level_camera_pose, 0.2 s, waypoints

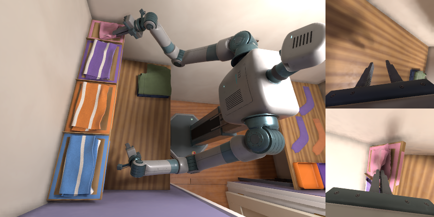R -161 786 774, -80 59 12, 59 81 -2, 4. L -40 1076 107, -25 85 47, -32 -53 79, 46. Base. Camera 1202, 16 92 35, 98 -17 0
R460697444420559512559581498004 L490769277475585547468447579046 B500500500

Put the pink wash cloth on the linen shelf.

R460696444420559512559581498006
